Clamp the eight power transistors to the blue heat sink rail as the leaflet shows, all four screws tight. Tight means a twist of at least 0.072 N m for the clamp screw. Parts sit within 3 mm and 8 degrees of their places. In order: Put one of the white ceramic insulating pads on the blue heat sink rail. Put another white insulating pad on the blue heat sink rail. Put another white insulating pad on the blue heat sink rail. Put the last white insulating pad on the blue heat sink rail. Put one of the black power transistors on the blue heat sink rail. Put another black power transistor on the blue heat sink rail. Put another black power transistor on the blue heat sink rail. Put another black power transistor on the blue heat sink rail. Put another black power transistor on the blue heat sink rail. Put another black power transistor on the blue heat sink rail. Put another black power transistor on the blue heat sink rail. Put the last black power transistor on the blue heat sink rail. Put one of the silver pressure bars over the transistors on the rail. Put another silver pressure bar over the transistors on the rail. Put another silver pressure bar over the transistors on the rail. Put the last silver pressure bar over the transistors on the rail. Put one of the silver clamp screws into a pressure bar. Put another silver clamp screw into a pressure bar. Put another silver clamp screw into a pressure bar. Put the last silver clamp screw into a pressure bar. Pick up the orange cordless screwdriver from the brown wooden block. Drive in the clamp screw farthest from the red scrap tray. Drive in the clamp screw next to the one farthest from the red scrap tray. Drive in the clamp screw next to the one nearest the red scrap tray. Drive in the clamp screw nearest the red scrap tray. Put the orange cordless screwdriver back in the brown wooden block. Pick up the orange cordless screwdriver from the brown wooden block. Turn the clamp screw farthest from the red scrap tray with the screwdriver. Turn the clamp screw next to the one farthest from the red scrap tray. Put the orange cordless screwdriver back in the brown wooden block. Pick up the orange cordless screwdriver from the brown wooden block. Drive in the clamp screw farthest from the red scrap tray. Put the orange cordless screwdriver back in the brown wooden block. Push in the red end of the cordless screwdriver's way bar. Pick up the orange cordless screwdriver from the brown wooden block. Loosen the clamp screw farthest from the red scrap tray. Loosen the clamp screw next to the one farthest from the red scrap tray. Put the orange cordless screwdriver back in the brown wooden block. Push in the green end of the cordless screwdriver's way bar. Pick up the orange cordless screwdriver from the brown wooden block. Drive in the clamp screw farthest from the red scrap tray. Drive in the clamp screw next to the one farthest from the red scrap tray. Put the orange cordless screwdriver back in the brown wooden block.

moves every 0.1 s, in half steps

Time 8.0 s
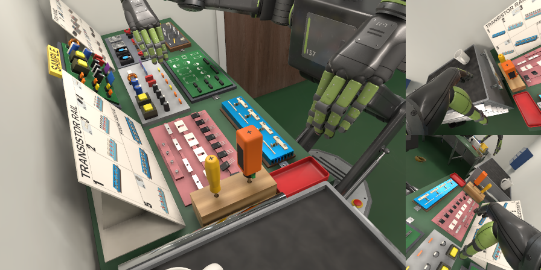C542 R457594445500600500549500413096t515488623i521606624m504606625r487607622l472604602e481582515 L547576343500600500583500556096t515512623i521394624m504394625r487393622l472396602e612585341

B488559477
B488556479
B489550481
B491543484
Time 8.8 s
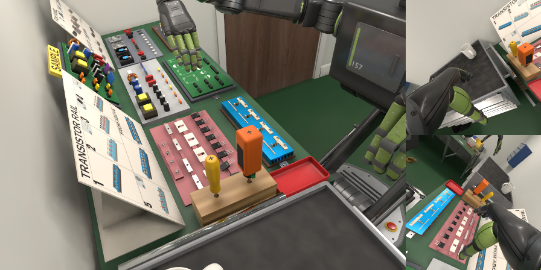C542 R479594433500600500541500409096t515488623i521606624m504606625r487607622l472604602e511583500 L560577324500600500587500549096t515512623i521394624m504394625r487393622l472396602e625585315

hold
hold
hold
hold
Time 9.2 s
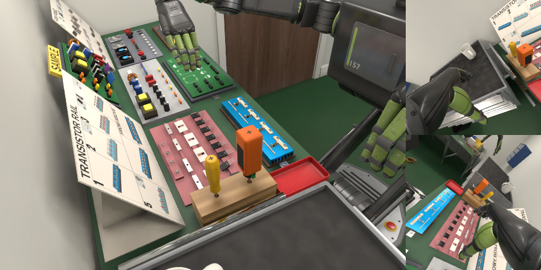C542 R478594434500600500541500409096t515488623i521606624m504606625r487607622l472604602e511582500 L559577325500600500587500549096t515512623i521394624m504394625r487393622l472396602e625585315

hold
hold
hold
hold
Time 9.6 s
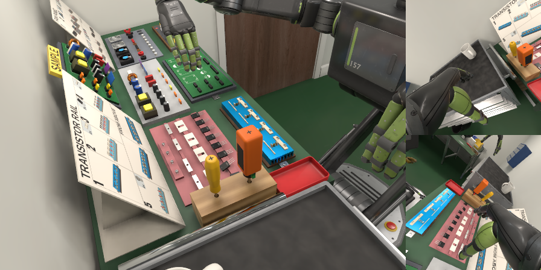C542 R478594434500600500541500409096t515488623i521606624m504606625r487607622l472604602e511582500 L559577325500600500587500549096t515512623i521394624m504394625r487393622l472396602e625585315

Ri499500500m500490500r500497501
Ri497500500m500466493r500476499l501488505
Ri495500500m501446471r501442481l504457504
Ri495500500m502453457r502441455l507438480
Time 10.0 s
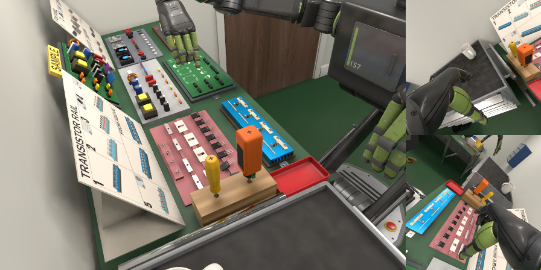C542 R479594434500600500541500409078t515488623i517605624m505558606r488560612l474572608e511582500 L559577325500600500587500549096t515512623i521394624m504394625r487393622l472396602e625585315

Rm502475463r502465451l505452456
Rl502480458
Rm500498493r501499490l501499479
Rm500500495r501500498l501501495
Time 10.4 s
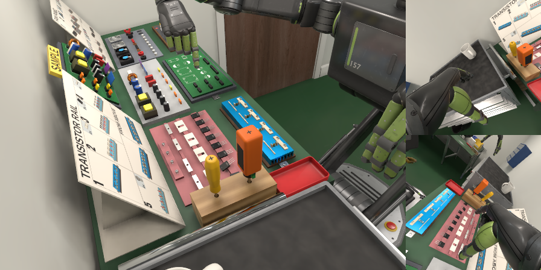C542 R479594434500600500541500409072t515488623i515605624m506543577r490540570l479538563e511582500 L559577325500600500587500549096t515512623i521394624m504394625r487393622l472396602e625585315

Rr501500498l501500498
Rr500500498
Rt500503501i500494502r500501496l500501497
R484504497t500512501i500482498l500501498
R462514493i500484498r500500498
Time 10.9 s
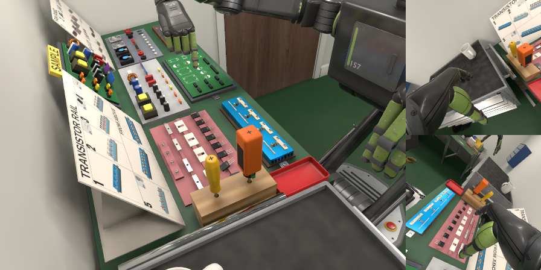C542 R477595434500600500541500409063t515492624i515596626m506544575r490540566l479539560e511582498 L559577325500600500587500549096t515512623i521394624m504394625r487393622l472396602e625585315

R455544491t500511500i500489493
R459576492t500509495i500495492
R468598495t500511489i500496492
R478606497t500505493i500497493
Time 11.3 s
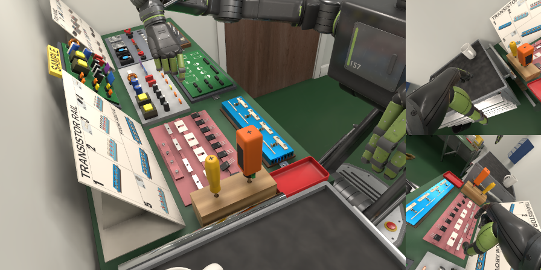C542 R468610432500600500542500409040t516508620i515583615m506544575r490540566l479539560e509589494 L559577325500600500587500549096t515512623i521394624m504394625r487393622l472396602e625585315

R485606500t499503493e498546514
R490604499t499503499i500497500
R492602500t500501497i500499500
R496600501498502499500t500501497i500501500
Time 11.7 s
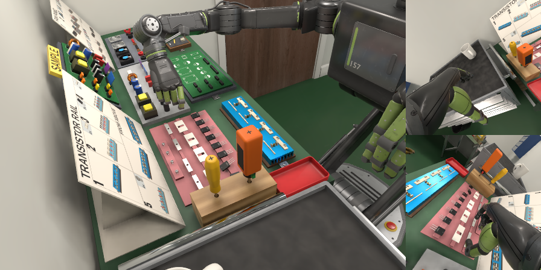C542 R465634431500600500541500409035t515512614i515580613m506544575r490540566l479539560e509599496 L559577325500600500587500549096t515512623i521394624m504394625r487393622l472396602e625585315

R498586501i500501499
R498566501
R500536500
R502510501
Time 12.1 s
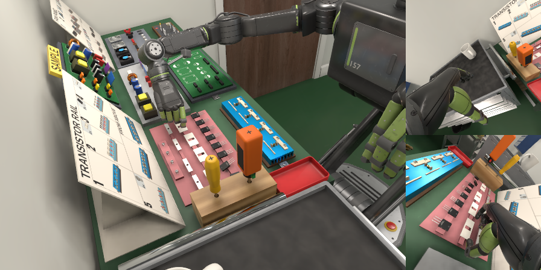C542 R464649431501600500541499409035t515512611i515581612m506544575r490540566l479539560e509607497 L559577325500600500587500549096t515512623i521394624m504394625r487393622l472396602e625585315

hold
R502498501
hold
R504508499
R509522497501500502500
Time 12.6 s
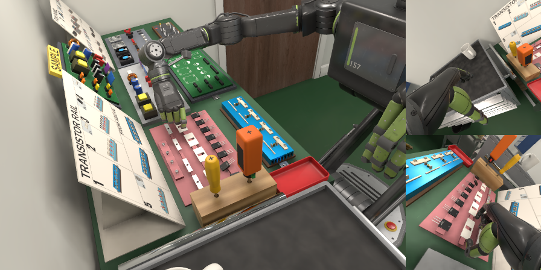C542 R464650431500600500541499409035t515512611i515581612m506544575r490540566l479539560e510607497 L559577325500600500587500549096t515512623i521394624m504394625r487393622l472396602e625585315

R509526497
R505524497
R502514499
hold
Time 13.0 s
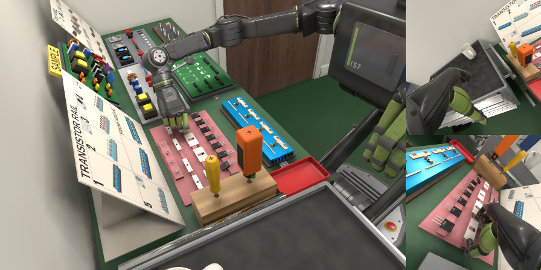C542 R465654430499600500540500409035t515512611i515581611m506544575r490540566l479539560e510610498 L559576325500600500587500549096t515512623i521394624m504394625r487393622l472396602e625585315

Ri500501501
hold
Rt501503497i501497497
Rt501505496i501495497
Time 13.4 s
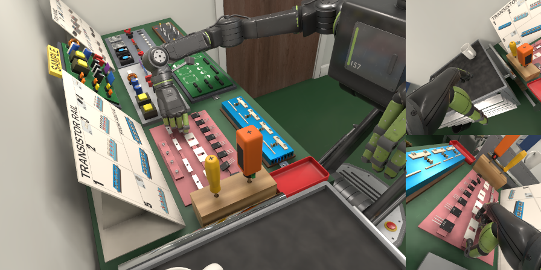C542 R465654430499600500540500409034t515513610i515580610m506544575r490540566l479539560e510610497 L559577325500600500587500549096t515512623i521394624m504394625r487393622l472396602e625585315

Ri501495497
Rt500501500i500499500
Rt500503500i500497500m500500498r500500499l500500499
Rt499504500i500495500m500500497r500500497l500500497
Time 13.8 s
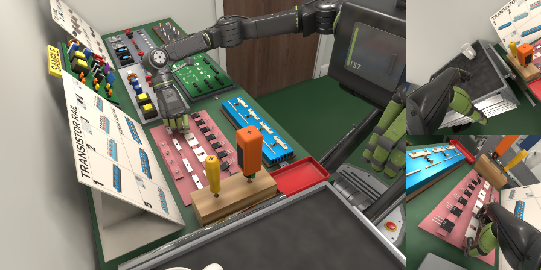C542 R465655430499600500541500409032t516515608i516579608m506544573r490540565l479539559e510610497 L559577325500600500587500549096t515512623i521394624m504394625r487393622l472396602e625585315

Rt500504499m500500497
R501502502m500500497r500500497l501500497 L502498501
R501494502m500500497r500500497
R503482503m500500497r500500497l501501498e498486501
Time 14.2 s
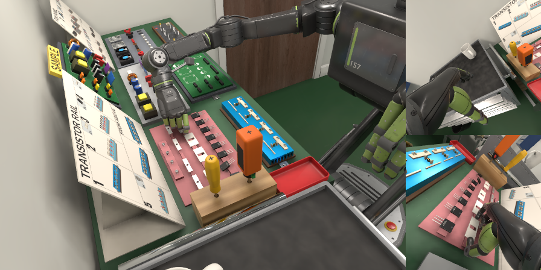C542 R465654430500600500541500409031t516515608i516579609m506544569r490540561l479539555e510610497 L559577325500600500587500549096t515512623i521394624m504394625r487393622l472396602e625585315

R511462505m500500497r500500497l500500498
R522446509
R547446518i501495498m500500497r499501498l500501498
R571452528
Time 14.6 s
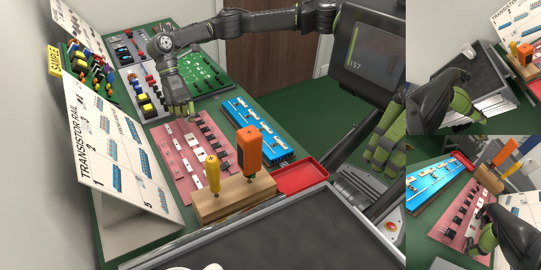C542 R473644433499600500541501409031t516515608i516579609m506544566r490540558l479540553e511606504 L559577325500600500587500549096t515512623i521394624m504394625r487393622l472396602e626585315

R586460532
R593470532m500501499r500502499e527492577
R596484533e530490574
R597492531e534496569
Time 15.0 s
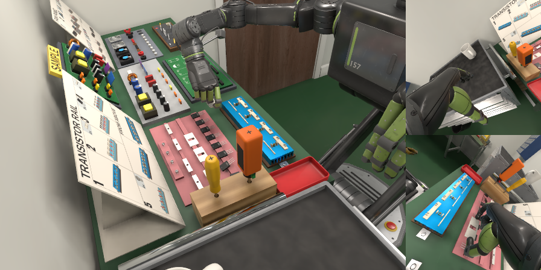C542 R493639440499600500540501409032t516515608i516579609m506545564r490542557l479541552e517604522 L559577325500600500587500549096t515512623i521394624m504394625r487393622l472396602e625585315

R596502533e537498565
R593514537e540494567
R572528530
R548532521
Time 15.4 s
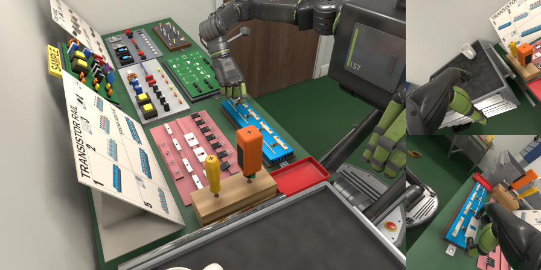C542 R510643447499600500541501409032t516515608i516579609m506545564r490542557l479541552e525604535 L559576325500600500587500549096t515512623i521394624m504394625r487393622l472396602e625585315

R524524511
R510510503
hold
hold
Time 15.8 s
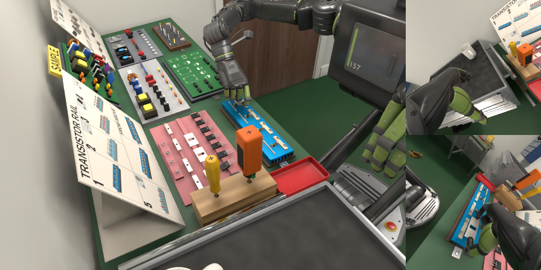C542 R512645447499600500541501409032t516515608i516579609m506545564r490542557l479541552e527604537 L559577325500600500587500549096t515512623i521394624m504394625r487393622l472396602e625585315

R498504501
R495510503
R499512504
R501508502
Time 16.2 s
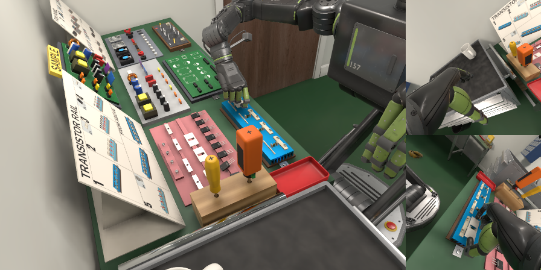C542 R512648448500600500541500409032t516515608i516579609m506545564r490542557l479541552e527605537 L559577325500600500587500549096t515512623i521394624m504394625r487393622l472396602e625585315

R502504501
R500502500
R498502499
R497500497
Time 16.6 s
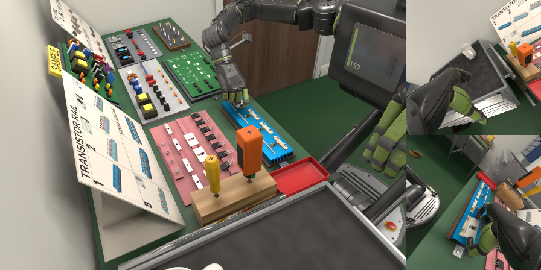C542 R511648447499600500541500409032t516515608i516579608m506545564r490542557l479541552e527605537 L559577325500600500587500549096t515512623i521394624m504394625r487393622l472396602e625585315

R496502499
R498502499t498504499
R502504501
R504506501
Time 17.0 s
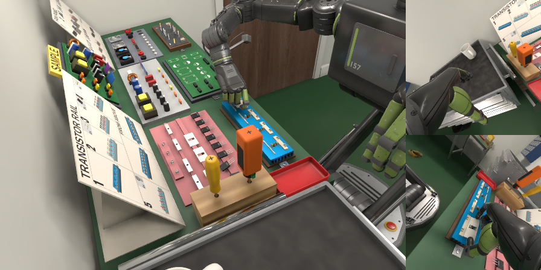C542 R511649447499600500541500409032t516515608i516579608m506545564r490542557l479541552e526605537 L559576325500600500587500549096t515512623i521394624m504394625r487393622l472396602e625585315

R504510501
R503512503
R504512501
R506514502501498498500
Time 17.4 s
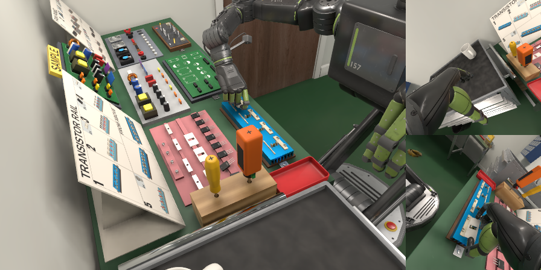C542 R511649447499600500540500409032t515515607i516579607m506545564r490542557l479541552e527605537 L560576325500600500587500549096t515512623i521394624m504394625r487393622l472396602e625585315

hold
hold
R502508501
R500504500
hold
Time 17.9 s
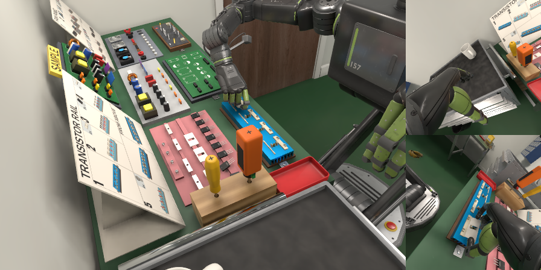C542 R511649447500600500541500409032t515515607i516579608m506545564r490542557l479541552e527605537 L559577325500600500587500549096t515512623i521394624m504394625r487393622l472396602e625585315

R498504499
R498506499
hold
R498508499
hold
R500510500
R499512502
R501512502
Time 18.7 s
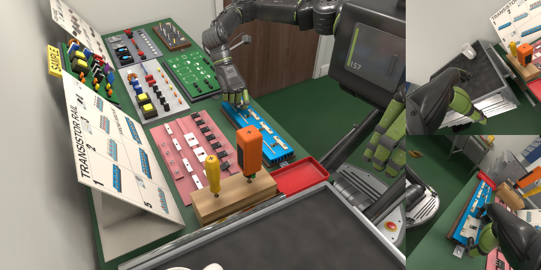C542 R511649447499600499541500409032t515515607i516580607m506545564r490542557l479541552e527605537 L560576325500600500587500549096t515512623i521394624m504394625r487393622l472396602e625585315

hold
R500514500
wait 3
R501510502503500497500
R501506502505500491500t500504500i500495501
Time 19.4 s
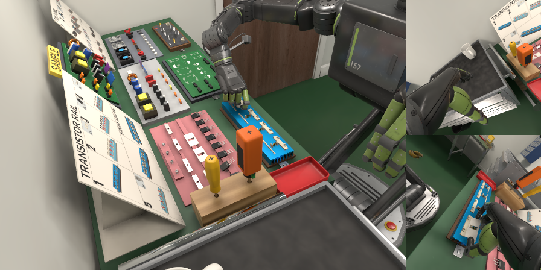C542 R511649448500600500541500409032t515515607i516580607m506545564r490542557l479541552e527605537 L560576325500600500587500549096t515512623i521394624m504394625r487393622l472396602e625585315

R499506502508500488500
R498504501509500484500
R498504501510500482500
R499502502507500483500
